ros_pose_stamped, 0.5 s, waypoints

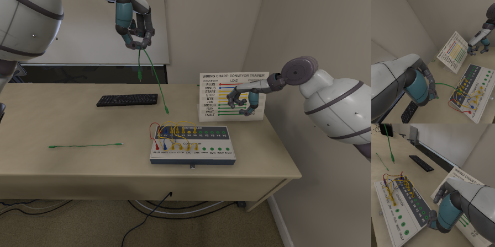R 699 -230 232, -15 21 -97, 83 56 0, 12, tips 24 35 133, 26 82 135, 8 54 93. L 691 137 491, 0 0 -100, -87 50 0, 0, tips 24 -49 134, 28 -65 136, 9 -56 79. Base. Head 0 45. Camera 226 0 627, 71 0 -71, 0 -100 0
right_pose: {position: {x: 0.6989, y: -0.2301, z: 0.2322}, orientation: {x: -0.466, y: -0.875, z: -0.059, w: 0.115}}
right_gripper: {position: 0.0123}
right_thumb: {thumb_x: 0.0241, thumb_y: 0.0353, thumb_z: 0.1333}
right_index: {index_x: 0.0259, index_y: 0.0815, index_z: 0.1349}
right_middle: {middle_x: 0.0083, middle_y: 0.0544, middle_z: 0.0927}
left_pose: {position: {x: 0.6908, y: 0.1369, z: 0.4910}, orientation: {x: 0.502, y: -0.865, z: 0.002, w: 0.001}}
left_gripper: {position: 0.0000}
left_thumb: {thumb_x: 0.0239, thumb_y: -0.0485, thumb_z: 0.1337}
left_index: {index_x: 0.0277, index_y: -0.0650, index_z: 0.1356}
left_middle: {middle_x: 0.0090, middle_y: -0.0561, middle_z: 0.0789}
base: {forward: 0.0000, left: 0.0000, turn_left: 0.000}
head: {pan: -0.001, tilt: 0.787}

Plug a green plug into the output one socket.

right_pose: {position: {x: 0.6768, y: -0.1428, z: 0.2396}, orientation: {x: -0.464, y: -0.872, z: -0.072, w: 0.140}}
right_gripper: {position: 0.0124}
right_thumb: {thumb_x: 0.0242, thumb_y: 0.0352, thumb_z: 0.1331}
right_index: {index_x: 0.0255, index_y: 0.0816, index_z: 0.1349}
right_middle: {middle_x: 0.0084, middle_y: 0.0545, middle_z: 0.0924}
left_pose: {position: {x: 0.6554, y: 0.0412, z: 0.4973}, orientation: {x: 0.471, y: -0.882, z: 0.003, w: 0.001}}
left_thumb: {thumb_x: 0.0247, thumb_y: -0.0537, thumb_z: 0.1312}
left_index: {index_x: 0.0287, index_y: -0.0601, index_z: 0.1329}
left_middle: {middle_x: 0.0090, middle_y: -0.0562, middle_z: 0.0790}
base: {forward: -0.0001, left: 0.0000, turn_left: 0.000}
